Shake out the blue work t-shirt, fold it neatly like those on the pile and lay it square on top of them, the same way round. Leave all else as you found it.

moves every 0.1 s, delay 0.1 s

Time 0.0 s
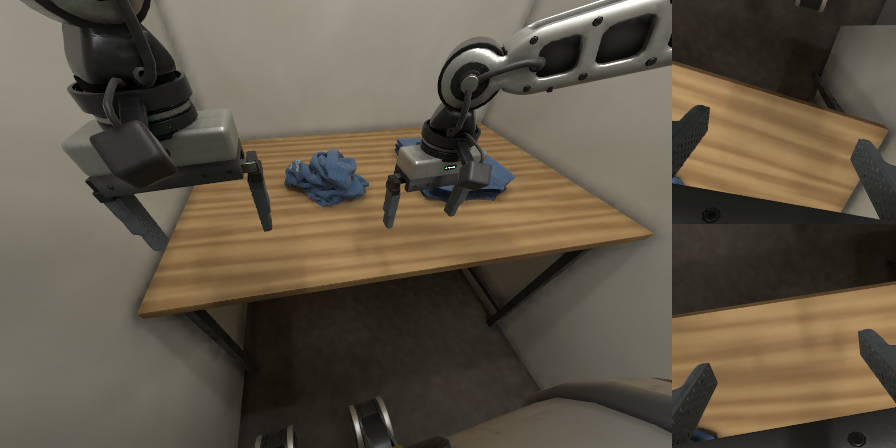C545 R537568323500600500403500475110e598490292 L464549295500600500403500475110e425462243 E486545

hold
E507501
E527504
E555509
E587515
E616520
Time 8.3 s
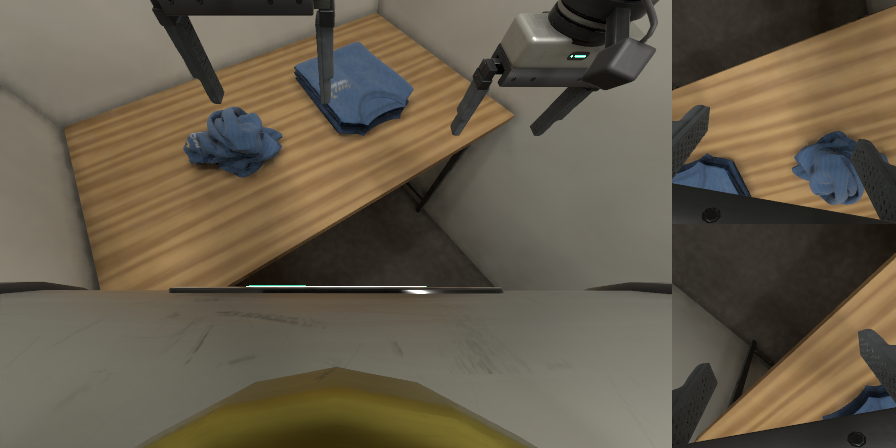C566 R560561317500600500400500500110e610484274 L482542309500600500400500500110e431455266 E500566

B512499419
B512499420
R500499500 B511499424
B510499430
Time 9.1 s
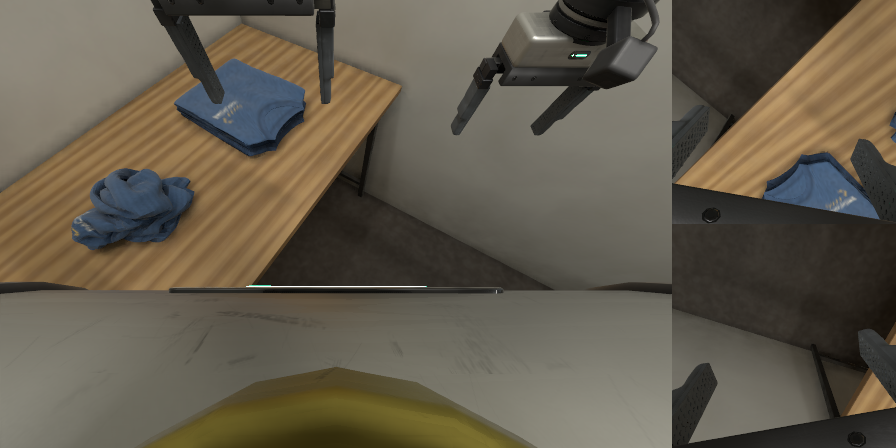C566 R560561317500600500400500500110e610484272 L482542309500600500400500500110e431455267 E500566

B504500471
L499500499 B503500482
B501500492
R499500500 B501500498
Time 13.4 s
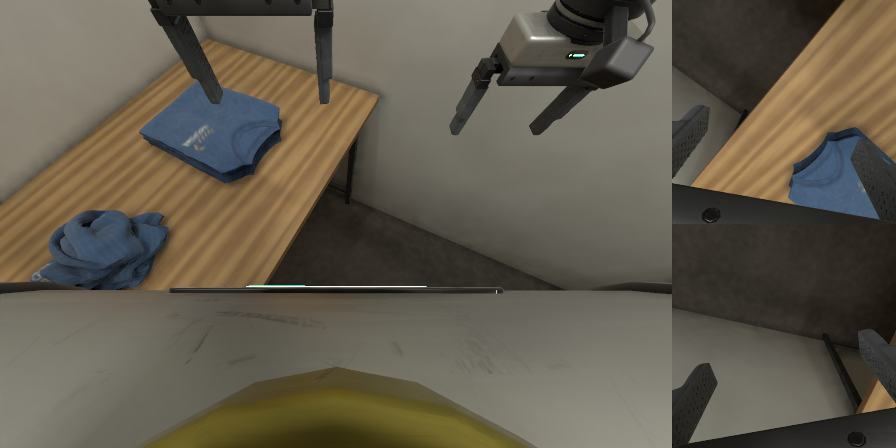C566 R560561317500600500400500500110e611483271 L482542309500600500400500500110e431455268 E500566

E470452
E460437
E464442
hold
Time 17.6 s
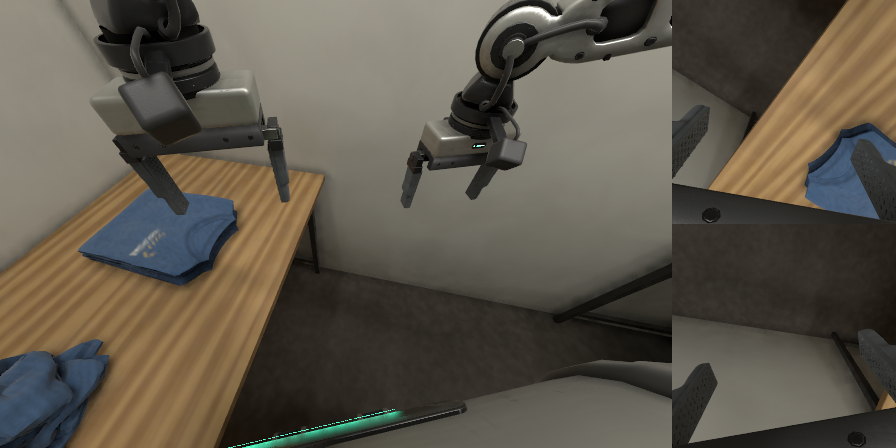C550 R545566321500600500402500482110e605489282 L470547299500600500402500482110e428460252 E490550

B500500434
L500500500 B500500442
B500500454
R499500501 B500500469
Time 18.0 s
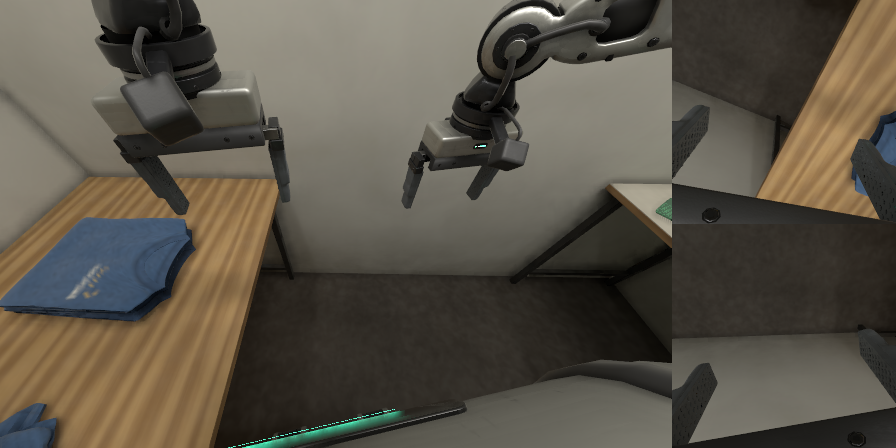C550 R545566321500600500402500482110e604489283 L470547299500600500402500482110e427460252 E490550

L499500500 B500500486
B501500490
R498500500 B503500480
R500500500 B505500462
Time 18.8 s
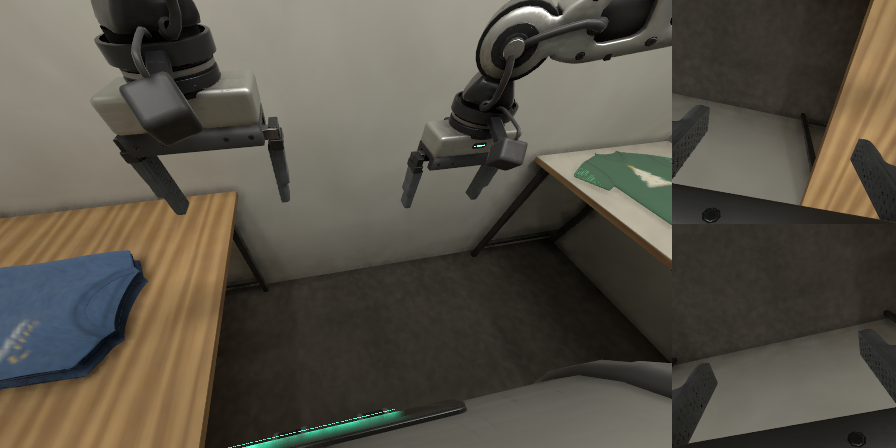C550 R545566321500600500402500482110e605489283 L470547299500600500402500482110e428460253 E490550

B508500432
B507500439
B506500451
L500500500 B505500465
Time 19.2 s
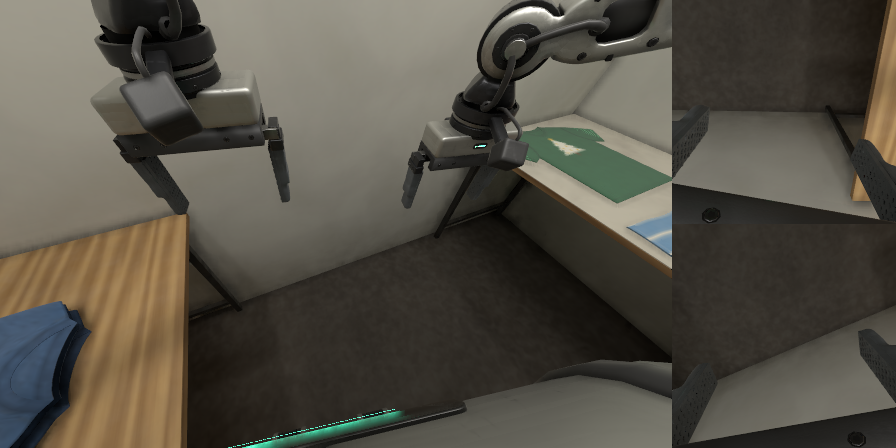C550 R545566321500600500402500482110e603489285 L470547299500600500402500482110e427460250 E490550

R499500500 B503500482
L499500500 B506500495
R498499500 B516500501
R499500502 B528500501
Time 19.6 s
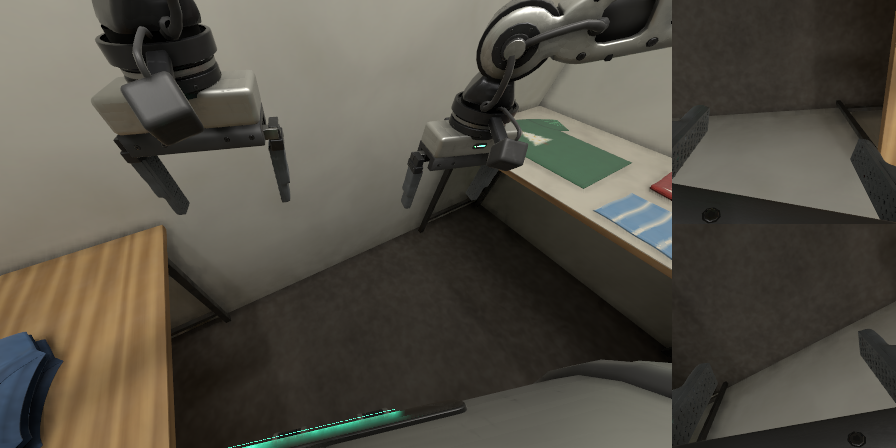C550 R545566321500600500402500482110e603489285 L470547299500600500402500482110e427460251 E490550

B531500500
L500501502 B521500500
B507500501
B499500505
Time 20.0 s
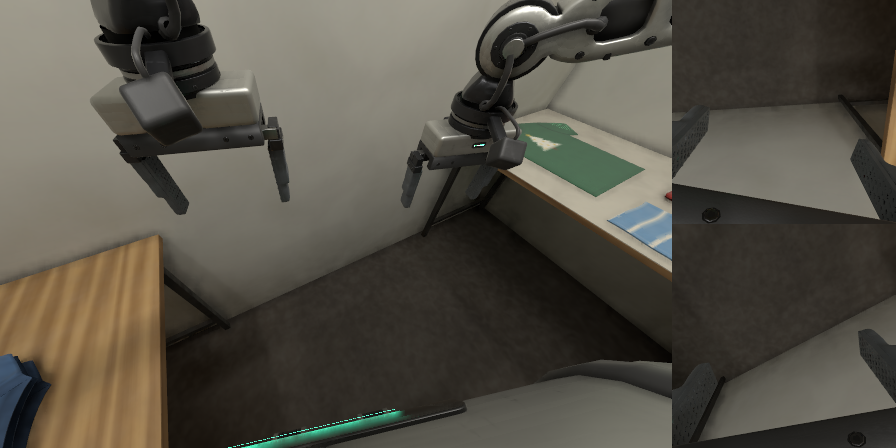C550 R545567321500600500402500483110e603488284 L470547299500600500402500482110e427460249 E490550

R500499497 B498500511
B499500518
B500500524
B500500529
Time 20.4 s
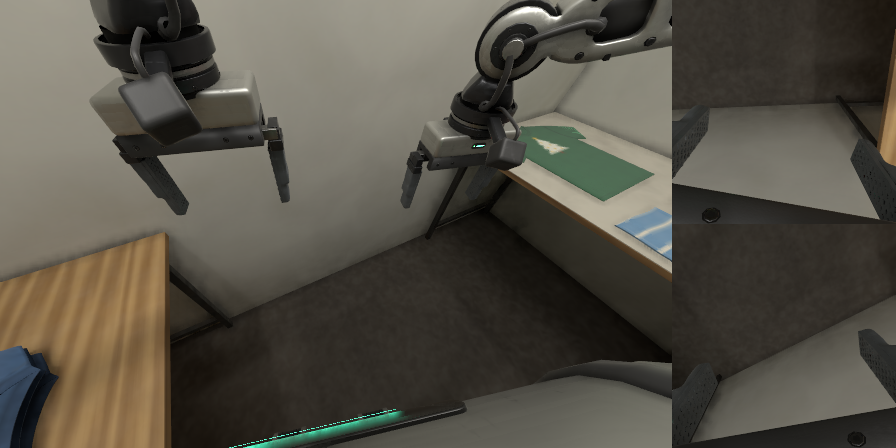C550 R544566321500600500402500482110e603488285 L470547299500600500402500482110e427460250 E490550

B500500535
R499500501 L499500500 B500500540
R499500501 B500500546
B500500550
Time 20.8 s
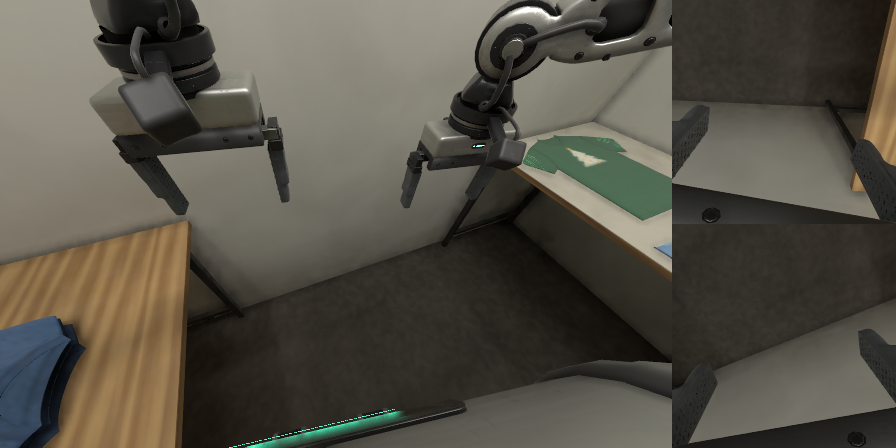C550 R544566321500600500402500482110e601488287 L469547299500600500402500482110e426460249 E490550

B500500555
B500500560
B500500564
R499500500 B500500568
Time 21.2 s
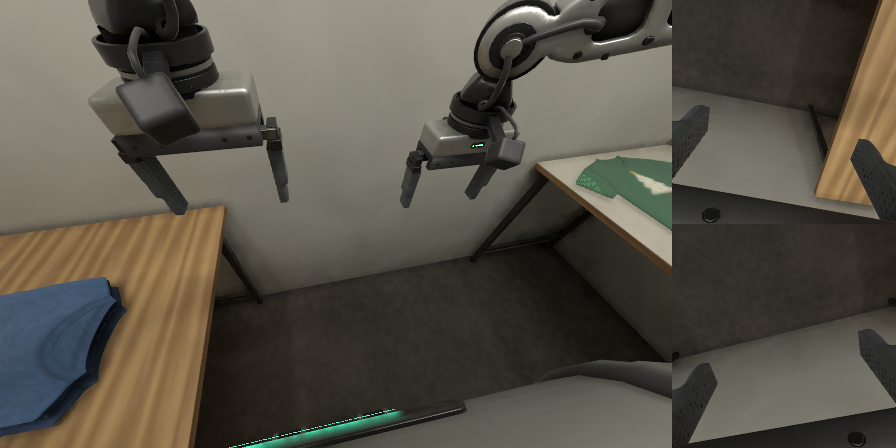C550 R544566321500600500402500482110e602488285 L469547299500600500402500482110e426460250 E490550

B500500571
B500500575
B500500578
B500500580
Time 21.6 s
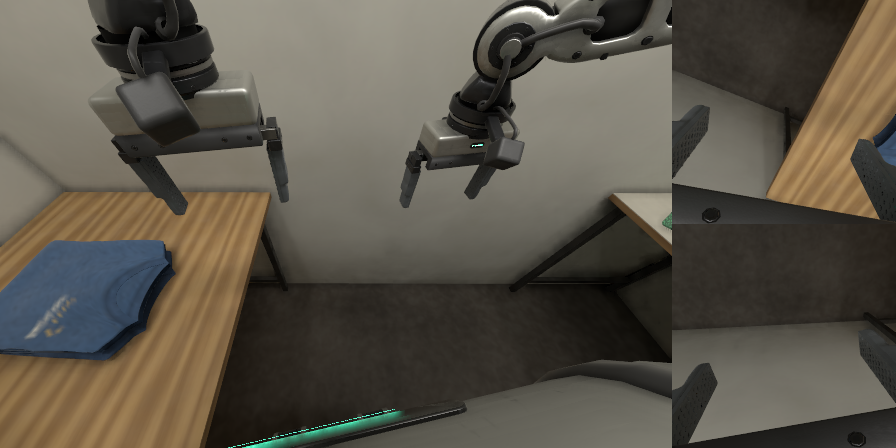C550 R544566321500600500402500482110e602488285 L469547299500600500402500482110e426460250 E490550

B500500582
B500500584
B500500586
B500500587
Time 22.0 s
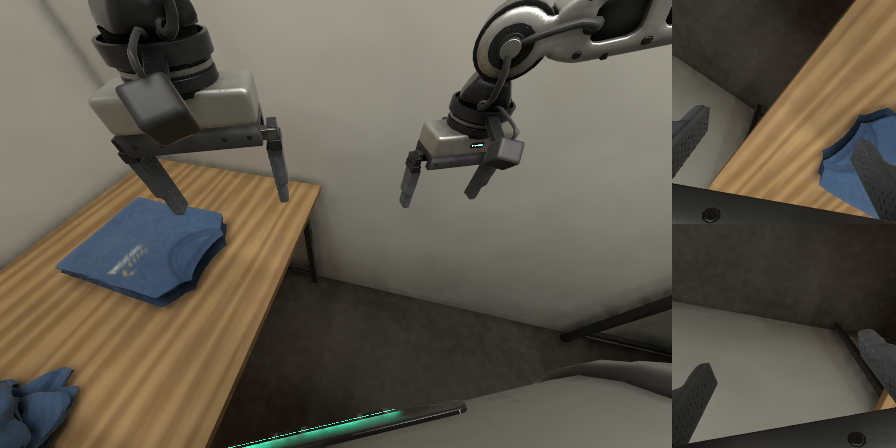C550 R544566321500600500402500482110e600488289 L469547299500600500402500482110e425460248 E490550

L499500499 B500500588
B500499588
L500500500 B500499587
R500500500 B500500587
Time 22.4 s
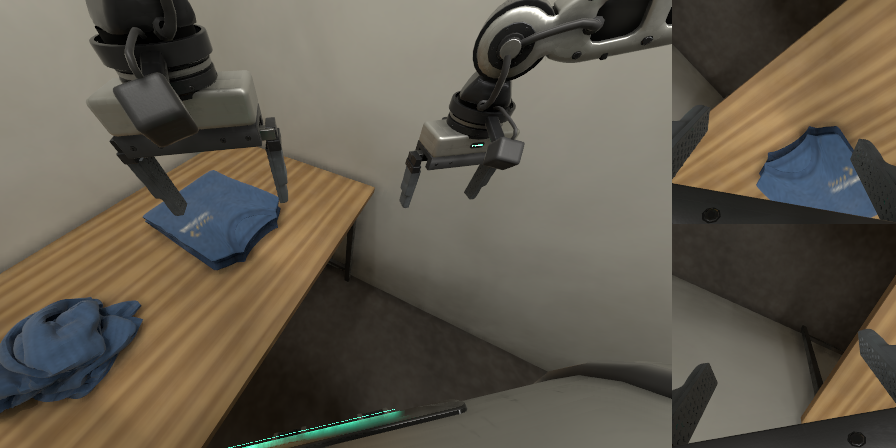C550 R544566321500600500402500482110e600488288 L469547299500600500402500482110e425460248 E490550

B500501586
B500500585
B500500582
B500500580
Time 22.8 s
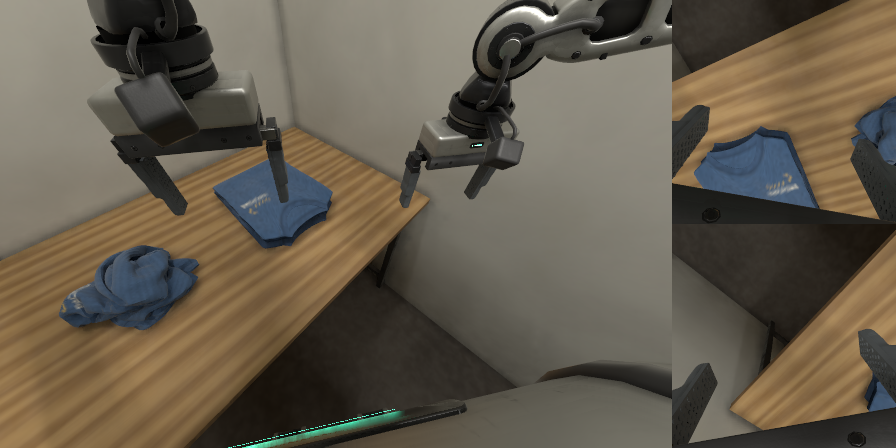C550 R544566321500600500402500482110e600488288 L469547299500600500402500482110e426460248 E490550

B500500578
B500500575
B500500572
B500500568
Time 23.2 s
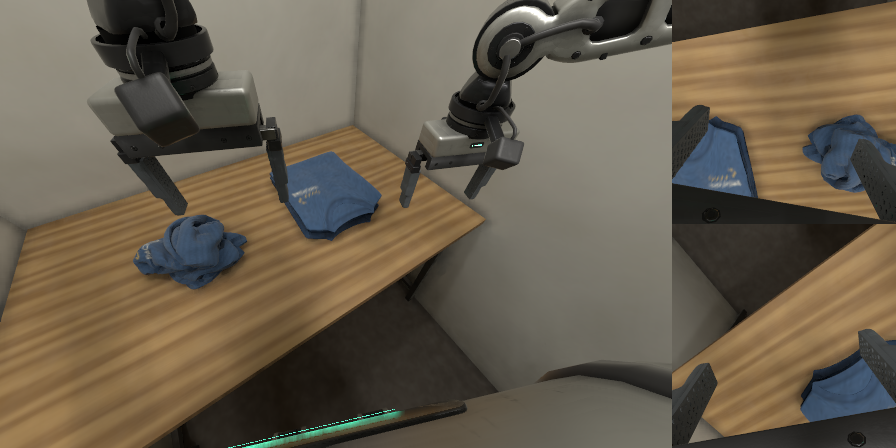C550 R544566321500600500402500482110e600488288 L469547299500600500402500482110e426460248 E490550

B500500564
B500500560
B500500556
R501500500 B500500551
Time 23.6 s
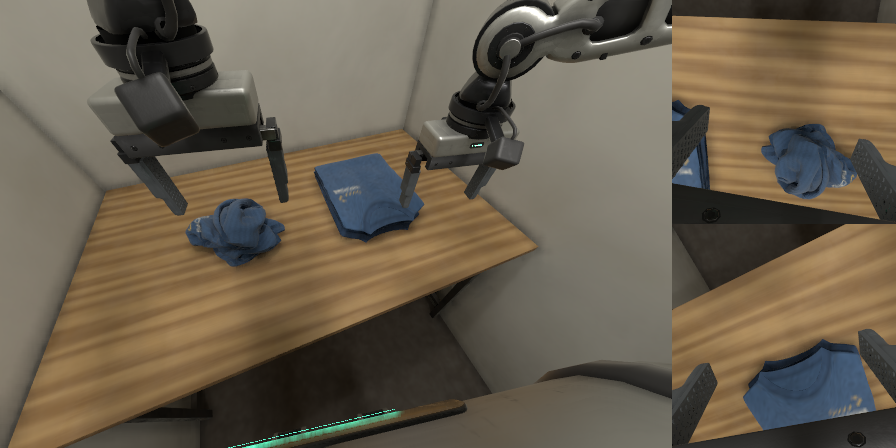C550 R544566321500600500402500482110e601488287 L469547299500600500402500482110e426460249 E490550

B500500546
B500500540
B500500535
L501500500 B500500529
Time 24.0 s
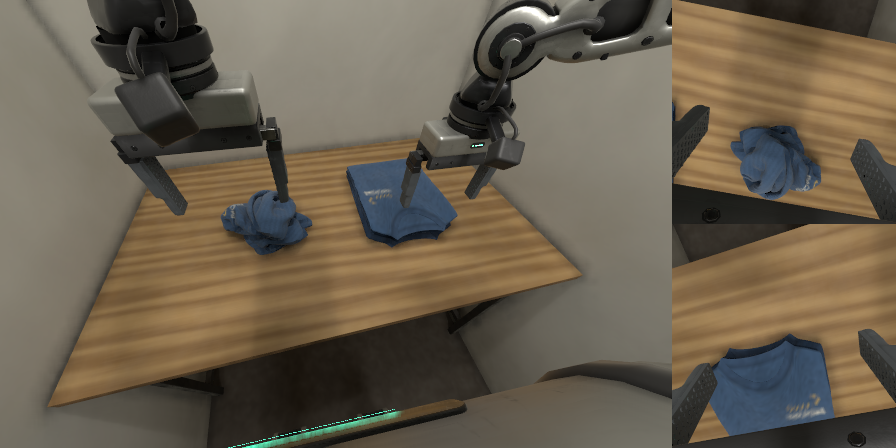C550 R544566321500600500402500482110e602488286 L469547299500600500402500482110e426460249 E490550

B500500524
R501500499 B500500518
B500500512
B500500506
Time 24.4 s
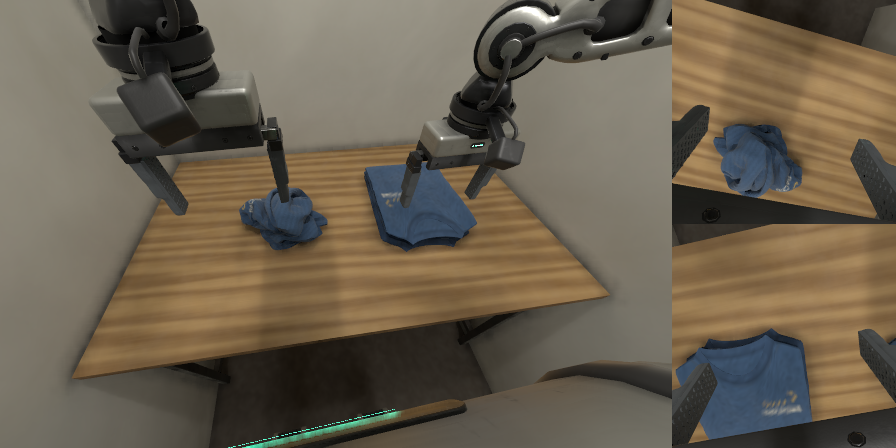C550 R544566321500600500402500482110e603488285 L469547299500600500402500482110e427460250 E490550

hold
hold
L500501501
L497506505502500500500e495504505
L493512510504500501500e489508511
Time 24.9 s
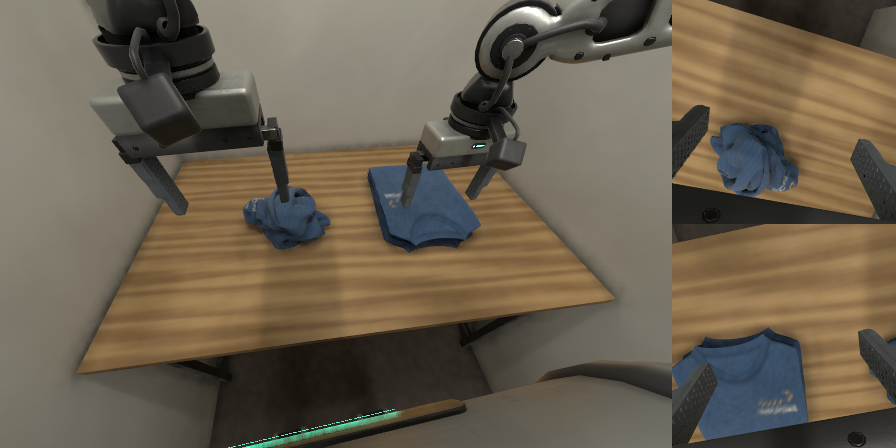C550 R544566321500600500402500482110e603488285 L469547299500600500402500482110e427460251 E490550

L488521517505501501500e485513516
L485527522507501501500e484516519
L484529524508501501500e484518520
L484528525509500501500e484519520
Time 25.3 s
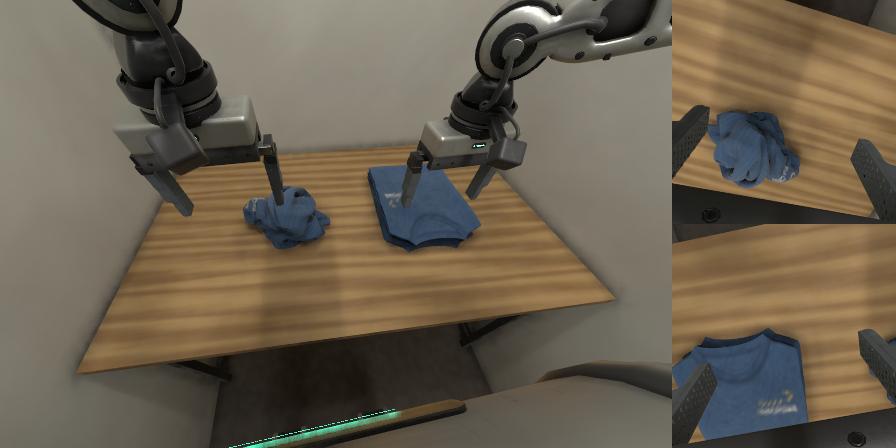C550 R544566321500600500402500482110e603488285 L464556307499600509401500483110e419467259 E490550

L482528527509500501500e483522520
L481528528508501501500e483524519
L482527526508501502500e483525518
L483526525509500502500e483526516
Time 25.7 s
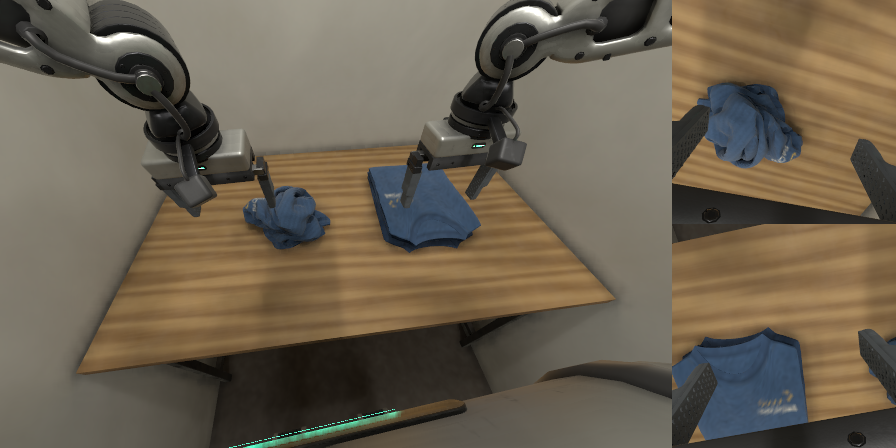C550 R544566321500600500402500482110e603488285 L457567317497598519401501484110e414474265 E490550

L484526524509500501500e483528514
L483527524509501501500e482530512
L482527525509501501500e482533512
L482526526508500501500e481536510
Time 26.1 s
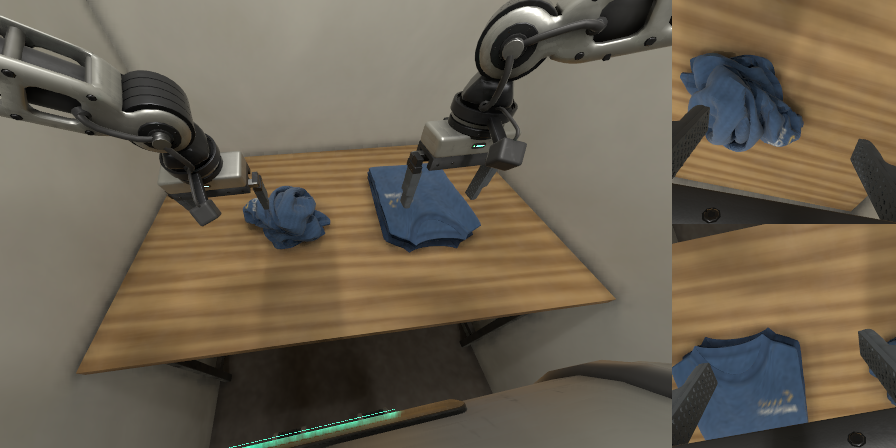C550 R544566321500600500402500482110e603488285 L450579327496595531401501485110e406486272 E490550

L482526526508500502500e483538509
L482527526509501502500e483540506
L483527526509501501500e485539504
L483527526509501501500e487542503
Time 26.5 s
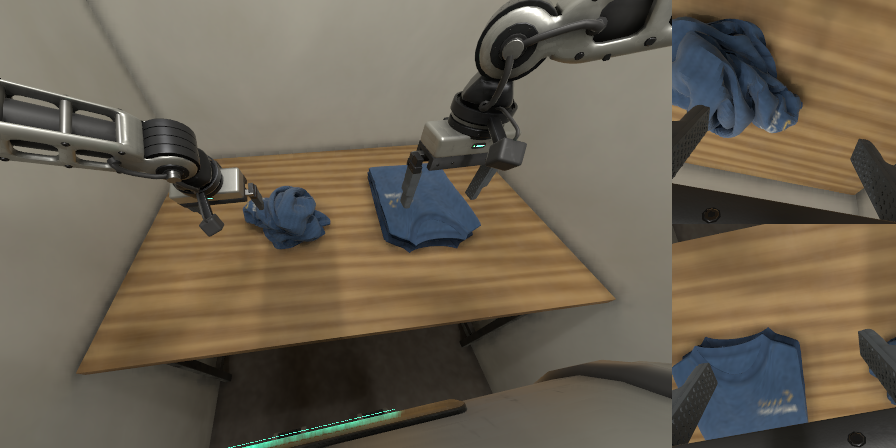C550 R544566321500600500402500482110e603488285 L442592339494590544401500486110e397507276 E490550

L483527526509501501500e489541501
L483527525508500501500e493537501
L483527525508500502500e499529503
L484525524509501502500e502524504
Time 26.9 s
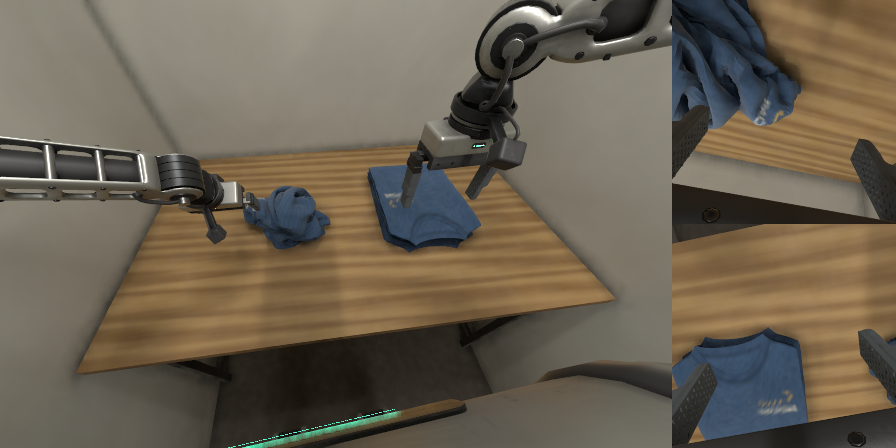C550 R544566321500600500402500482110e603488285 L434604350493584554401500486110e395522277 E490550

L488519518507501501500e502517503
L492511512504501500500
L496504506502500500500
L499501502
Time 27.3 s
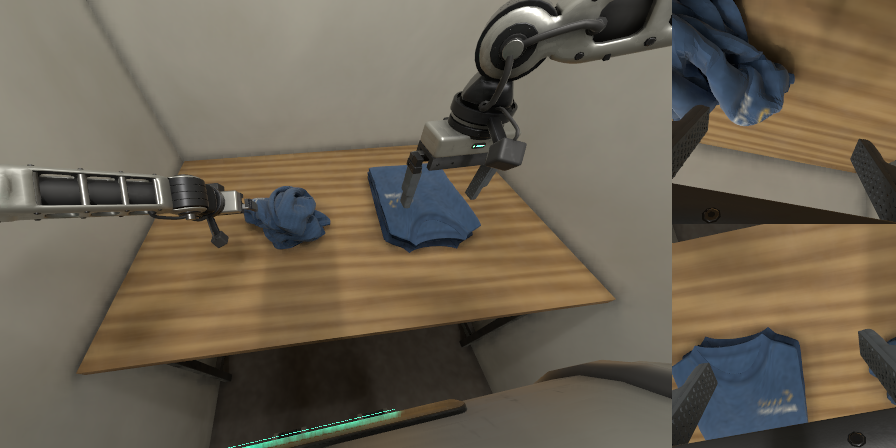C550 R544566321500600500402500482110e603488285 L429611357492579561401500487110e395527278 E490550

hold
hold
L500504505500500500495
L500509510500500500486
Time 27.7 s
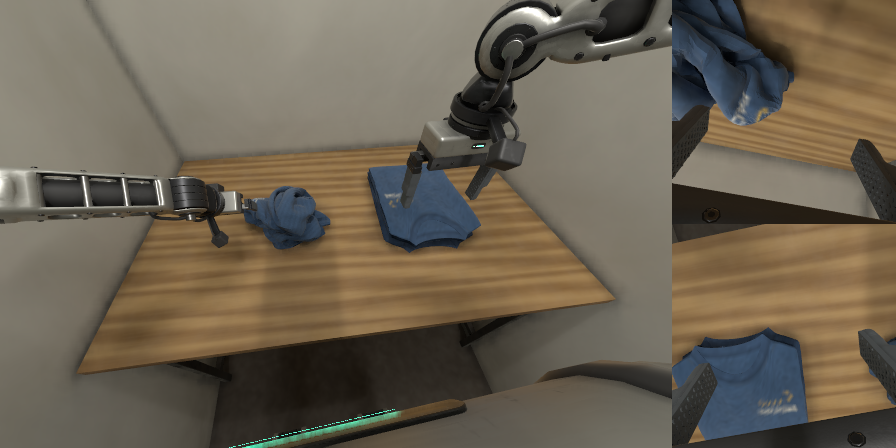C550 R544566321500600500402500482110e603488285 L429611357492579561401500487110e395527278 E490550

L500514514
L500518517500500500490
L499522517
L498523516500500500496
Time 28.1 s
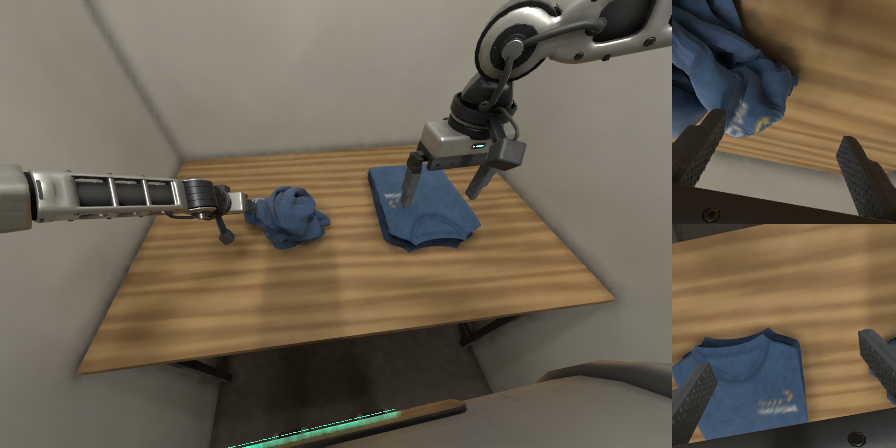C550 R544566321500600500402500482110e603488285 L429619365492579561401500487086e402533282 E490550

L497523515
L497524514
L498525513
L498525511e515526502
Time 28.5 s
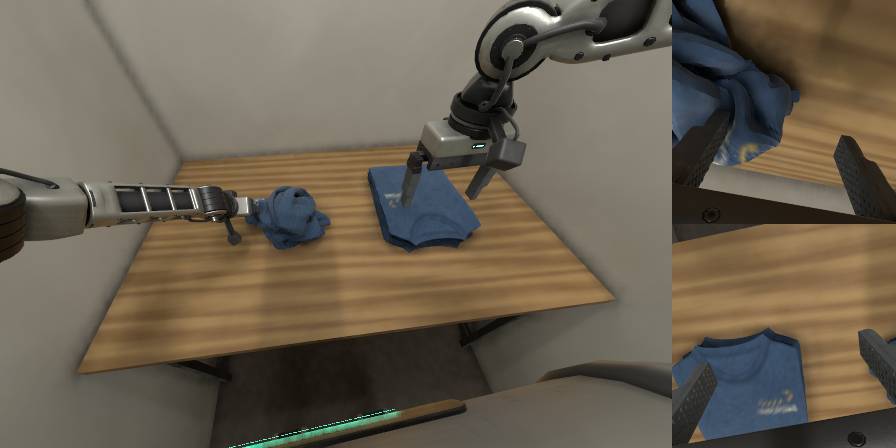C550 R544566321500600500402500482110e603488285 L428628370492579561401500487082e407539285 E490550

L498520508
L498513504
L499505502
hold
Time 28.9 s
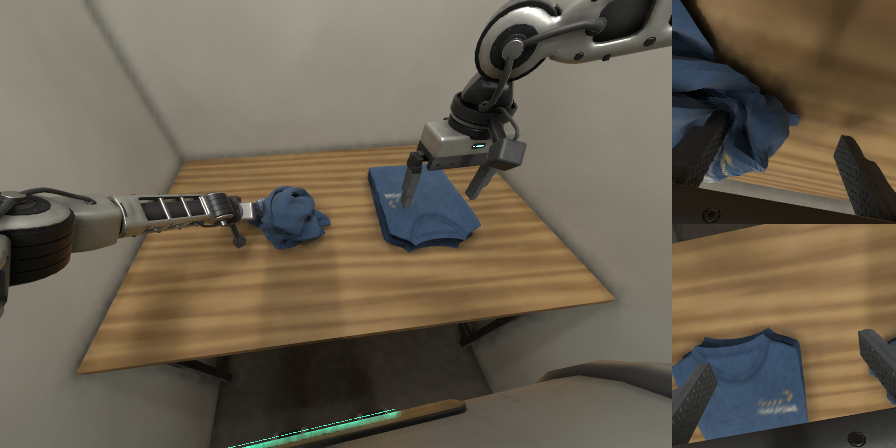C550 R544566321500600500402500482110e603488285 L427635373492579561401500487082e412548286 E490550

hold
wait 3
L500501501500500500484
hold
hold
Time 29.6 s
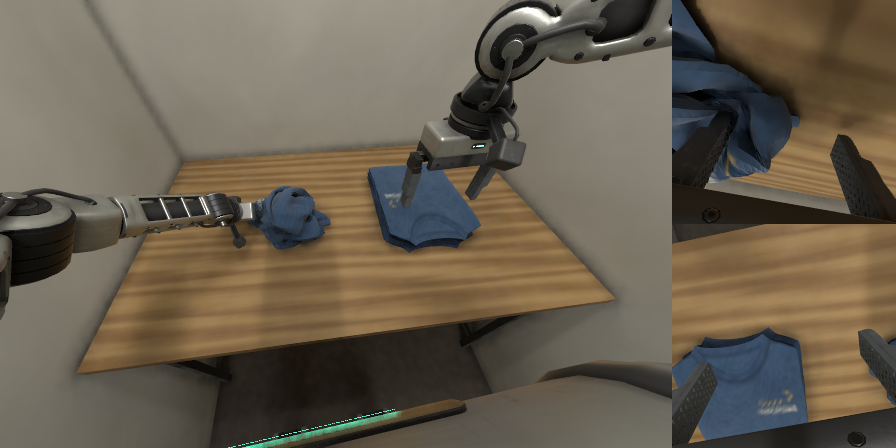C550 R544566321500600500402500482110e603488285 L428635373493579561401501487066e412548286 E490550

L499501500
L499501500500500501483
hold
hold
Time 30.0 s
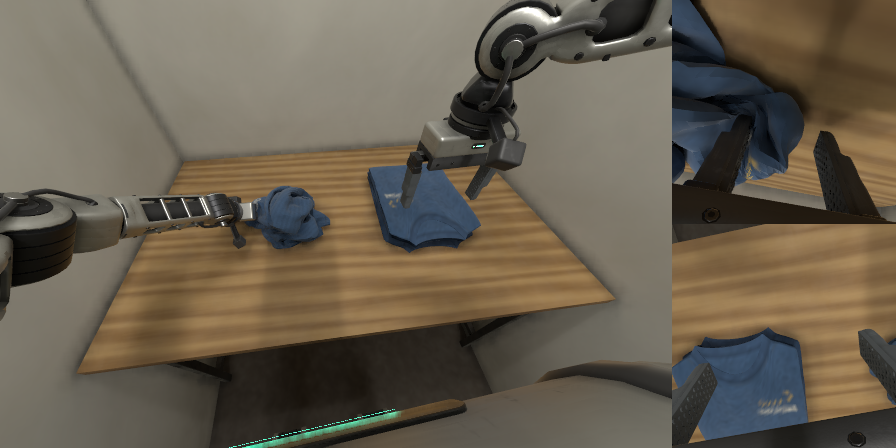C550 R544566321500600500402500482110e603488285 L427635373492579561401500487049e413548286 E490550

hold
L500500500500500500484
hold
hold
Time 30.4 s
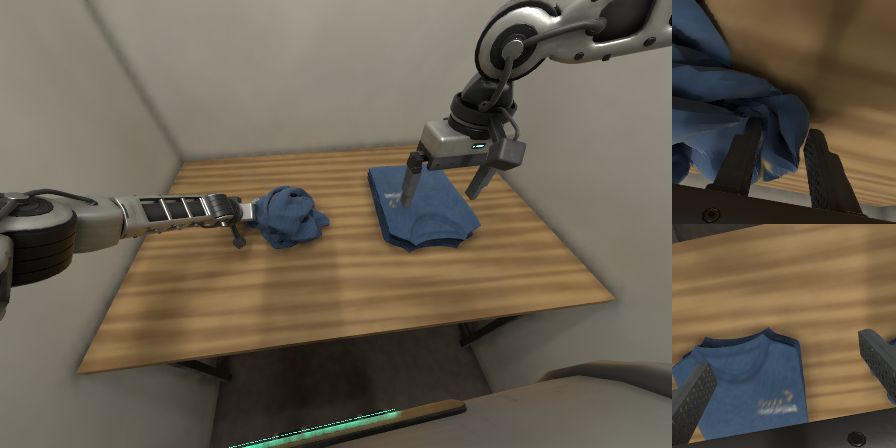C550 R544566321500600500402500482110e603488285 L427635373492579561401500487034e412548286 E490550

hold
hold
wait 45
L500501500500500500490
L500501500500500500490
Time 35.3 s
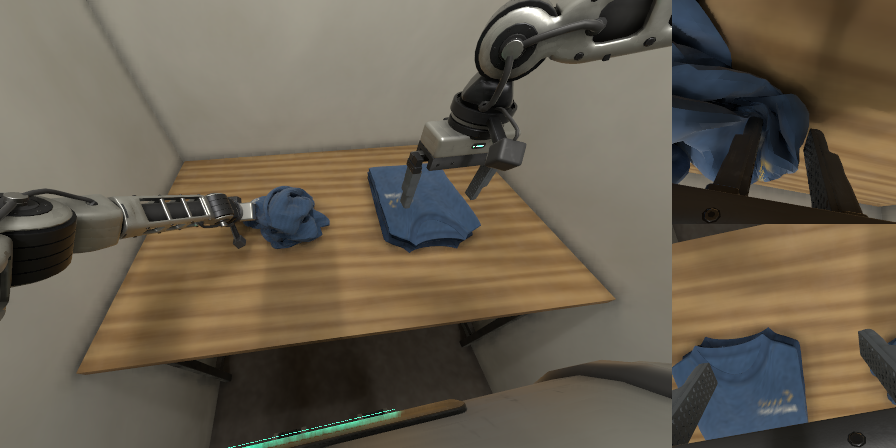C550 R544566321500600500402500482110e603488285 L427635373492579561401500487032e412548286 E490550

L500500500500500500490
L500500500500500500490
L499500500500500500503
hold
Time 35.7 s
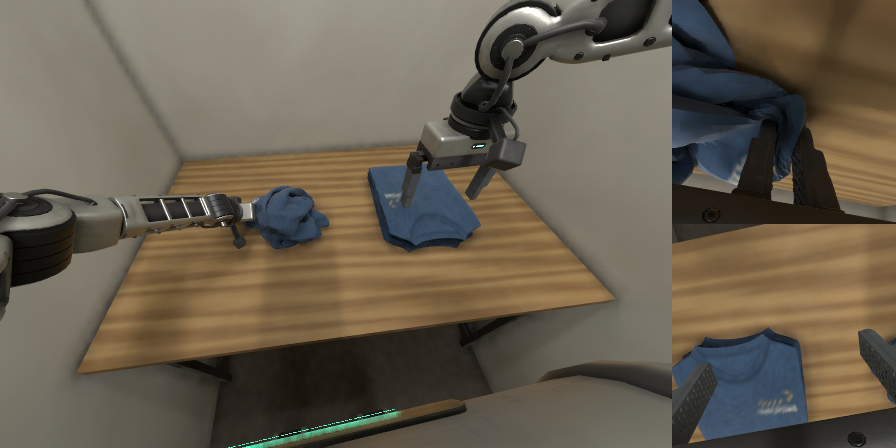C550 R544566321500600500402500482110e603488285 L427635373492579561401500487017e412548286 E490550

L500500500500500500492
L500500500500500500492
L500500501500499501495
L500501501500500501495
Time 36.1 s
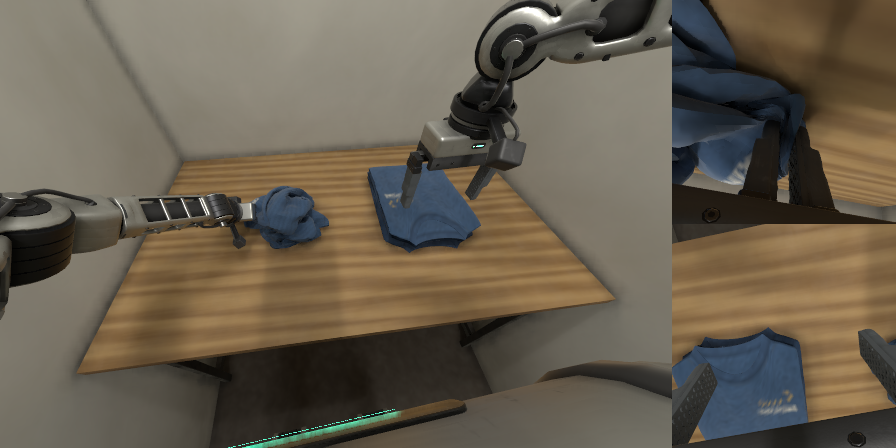C550 R544566321500600500402500482110e603488285 L427635373492579561401500487009e412548286 E490550

L500501500500500500500
hold
hold
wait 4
L501493499
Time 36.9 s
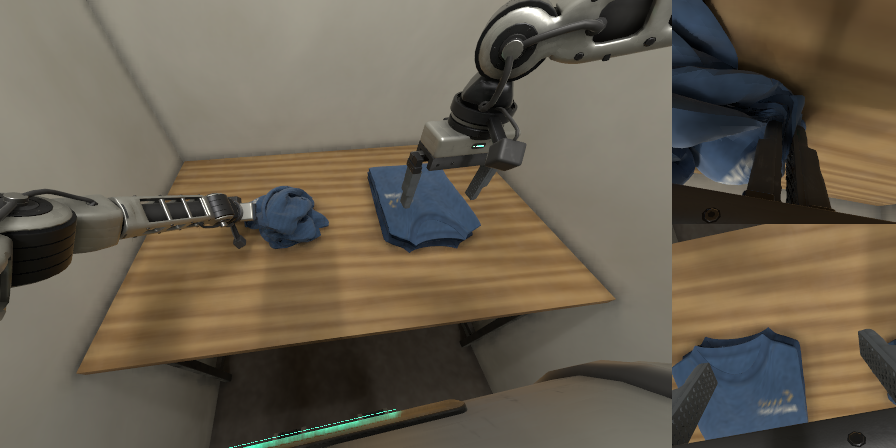C550 R544566321500600500402500482110e603488285 L427635373492579561401500487006e412548286 E490550

L504484499501500500500
L507471498503501500500
L509464496503501500500
L508460496503500500500
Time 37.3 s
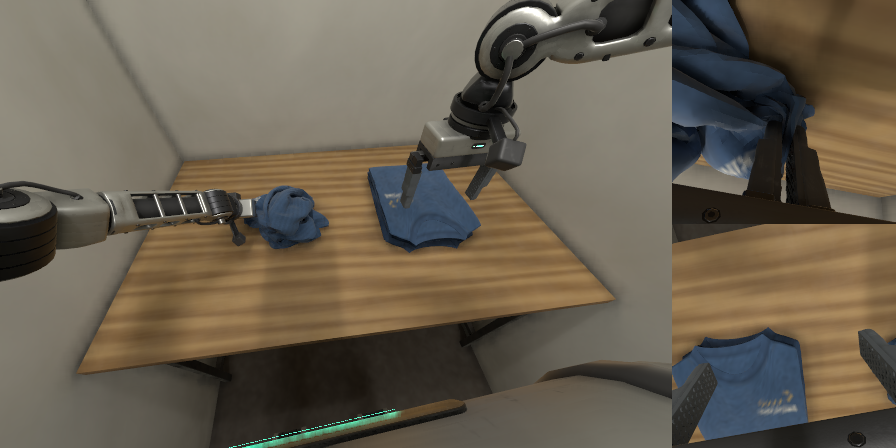C550 R544566321500600500402500482110e603488285 L429629372492578563401500488006e409543285 E490550

L507461496503500500500
L507461496504501500500
L506461496504501500500
L506461496503501501500
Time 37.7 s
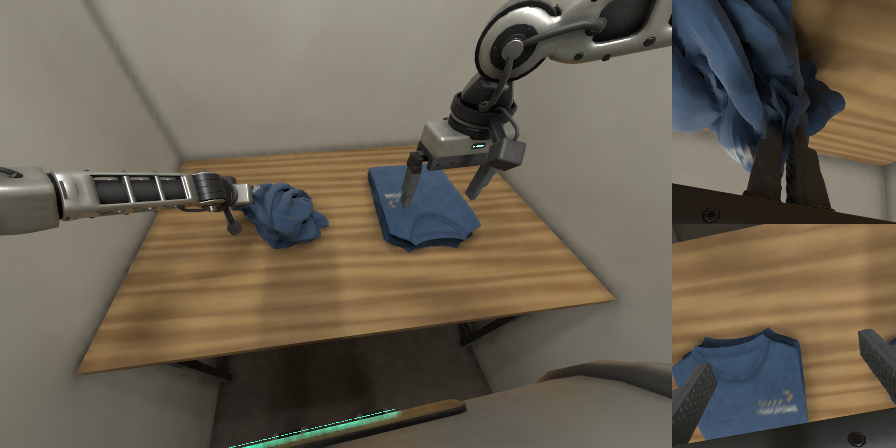C550 R544566321500600500402500482110e603488285 L432612370492574567401500488006e402534283 E490550

L506461496503501501500
L507461496504500500500
L505461497504500500500
L506461497503501500500e495477494
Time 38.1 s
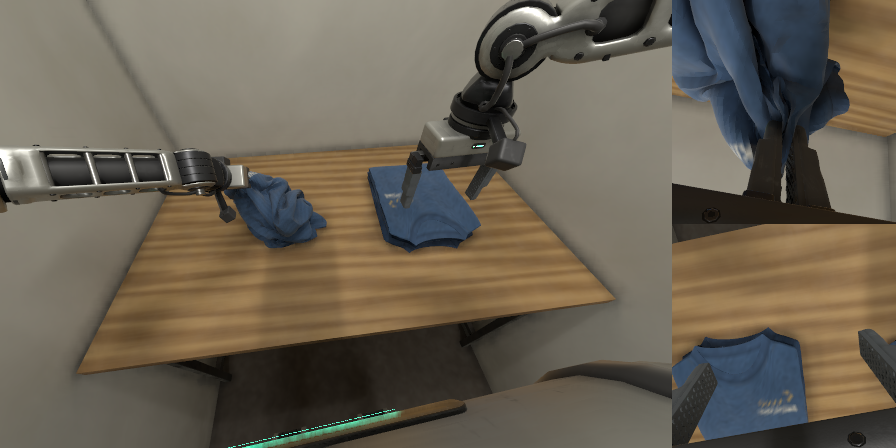C550 R544566321500600500402500482110e603488285 L435593368493570571401500489006e397524279 E490550

L507462497503501500500
L506471497
L503481497502500500500
L501492499
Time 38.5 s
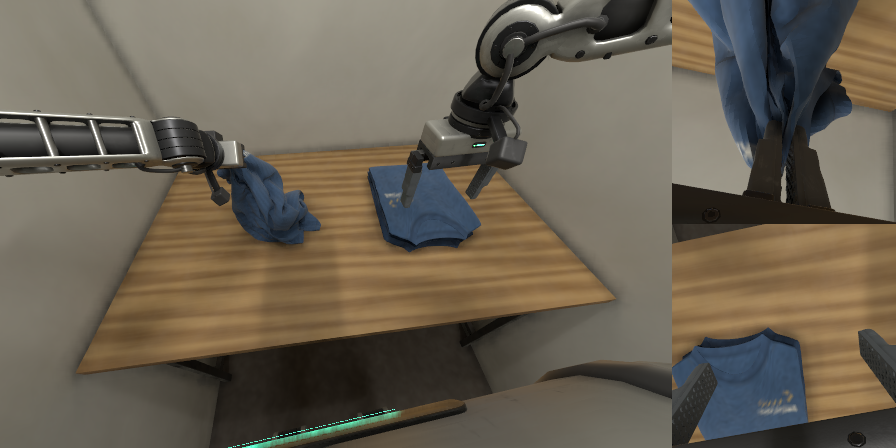C550 R544566321500600500402500482110e603488285 L438579367493568573400500490006e395516277 E490550

L500498500
hold
L500500500
hold
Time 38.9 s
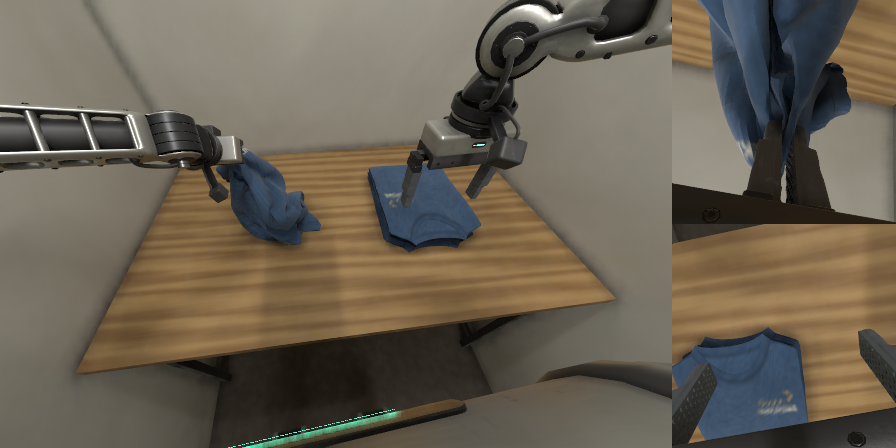C550 R544566321500600500402500482110e603488285 L438578367493567574400500490006e395516277 E490550

hold
hold
hold
hold
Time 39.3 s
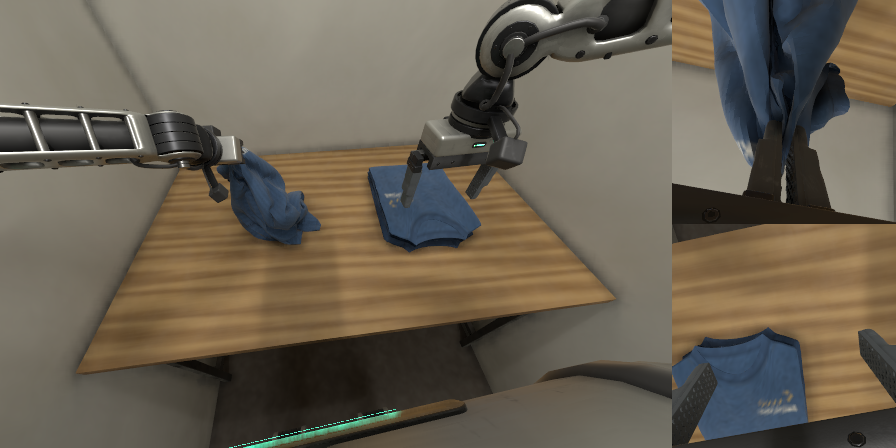C550 R544566321500600500402500482110e603488285 L438578367493567574400500490006e395516277 E490550

hold
hold
hold
hold
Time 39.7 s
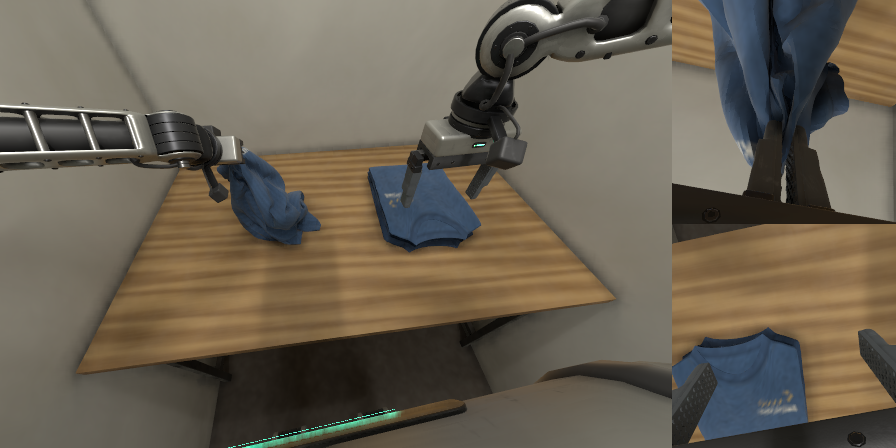C550 R544566321500600500402500482110e603488285 L438578367493567574400500490006e395516277 E490550

hold
hold
hold
hold
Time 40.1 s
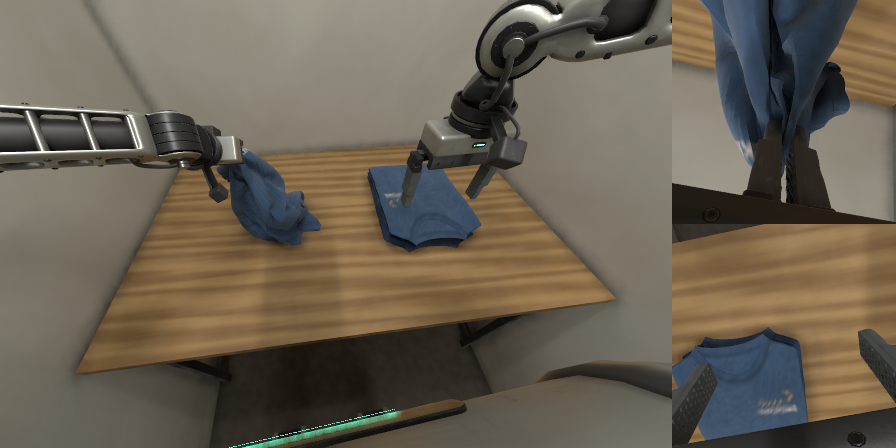C550 R544566321500600500402500482110e603488285 L438578367493567574400500490006e395516277 E490550

hold
hold
hold
hold
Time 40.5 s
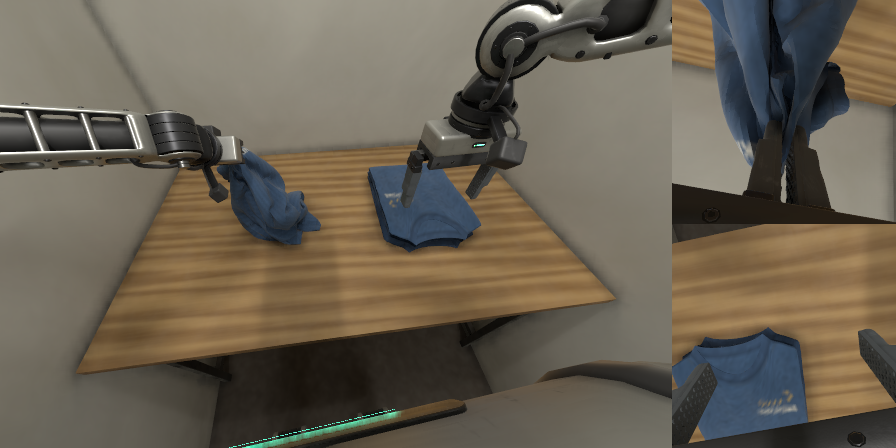C550 R544566321500600500402500482110e603488285 L438578367493567574400500490006e395516277 E490550

hold
hold
hold
hold
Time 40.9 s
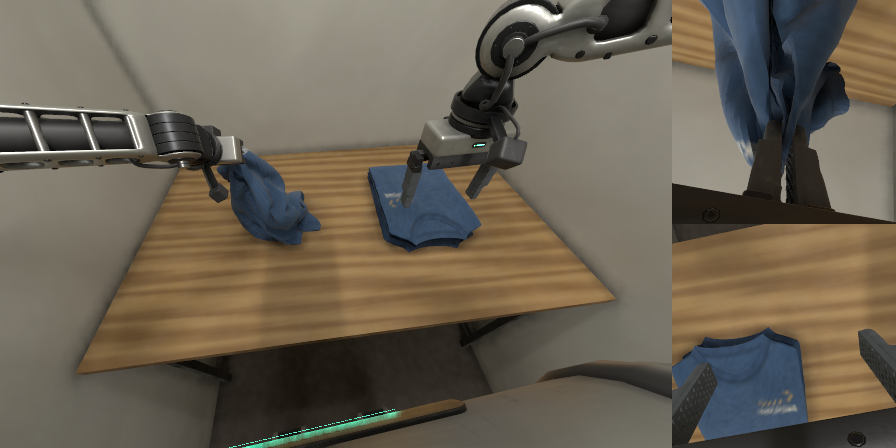C550 R544566321500600500402500482110e603488285 L438578367493567574400500490006e395516277 E490550

hold
hold
L503490500501500500500
L506478499502501500500
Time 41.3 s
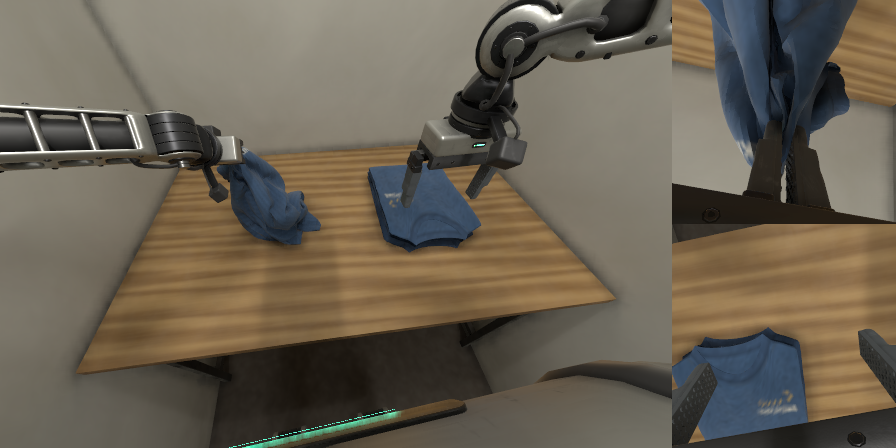C550 R544566321500600500402500482110e603488285 L438577367493567574400500490006e395516277 E490550

L510464499504501500500
L512456498506502500500
L513452497506502500500
L513451496506502500500
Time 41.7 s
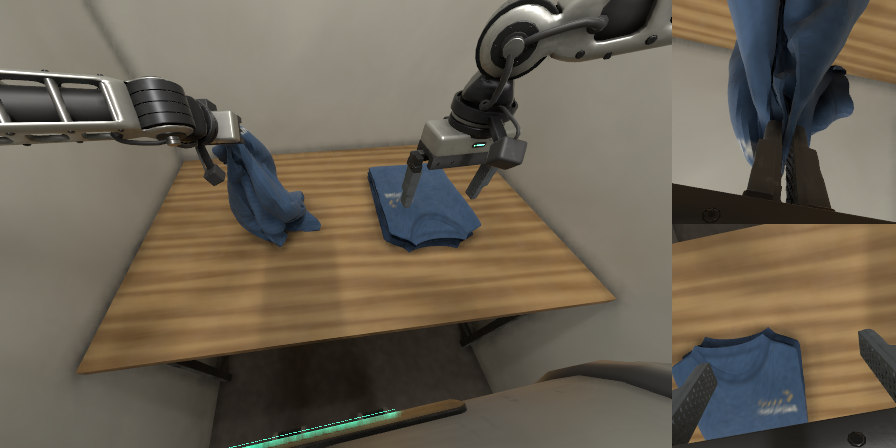C550 R544566321500600500402500482110e603488285 L443559366495561579400500493006e395509274 E490550

L513451496506501500500
L512451496506501500500e504477494
L513451496506502500500
L513451496506502501500
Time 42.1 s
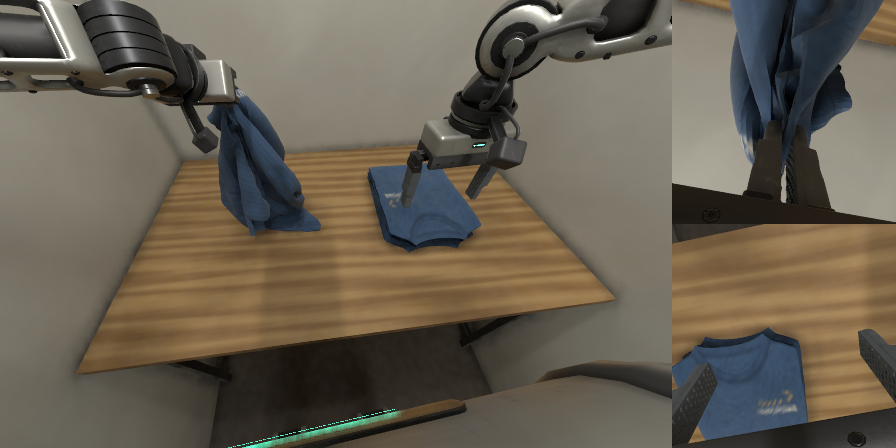C550 R544566321500600500402500482110e603488285 L447541365496555583400501494006e395502272 E490550

L512452496506502501500
L511451497506502500500
L510450496506502500500
L510450496506502500500
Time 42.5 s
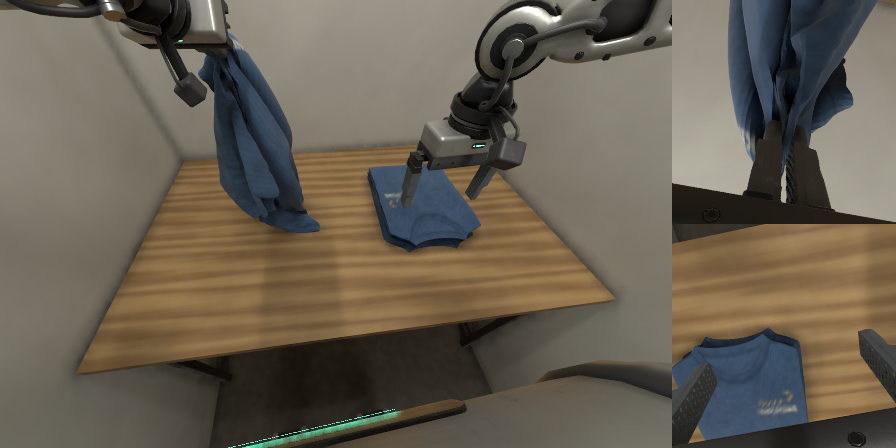C550 R544566321500600500402500482110e603488285 L452521363498548588400500498006e397495270 E490550

L510450496506501500500
L509451496507501500500e507482493
L509451496508502500500e507483492
L508451496509502499500
